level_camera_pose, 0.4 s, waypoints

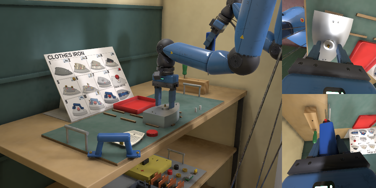R 340 138 1528, -45 86 22, -44 0 -90, 46. L 99 349 1165, 0 100 -1, -81 1 59, 52. Base. Camera 427, 0 26 97, 100 -1 0
R585535632455586522456500410046 L525587541500600499419501559052 B500500500

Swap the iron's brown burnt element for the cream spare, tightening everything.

R585534632455586522456500410036 L525589541500600500419500559052
